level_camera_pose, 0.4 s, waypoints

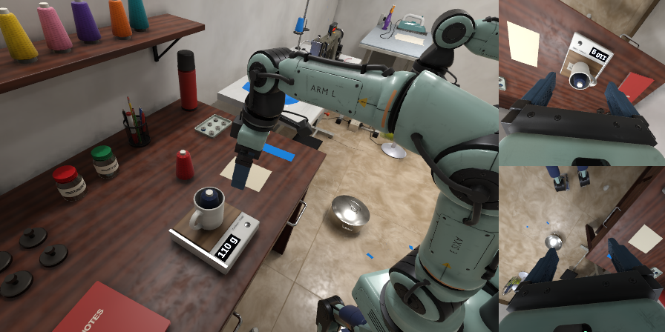R 428 335 574, 0 100 0, -97 0 -24, 94. L 28 385 410, -11 99 3, -28 0 -96, 94. Camera 662, 6 68 73, 100 -9 0
R607584393500600500403500476094 L507596352489599503472500404094

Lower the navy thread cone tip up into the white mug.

L511595352491600503472500404094
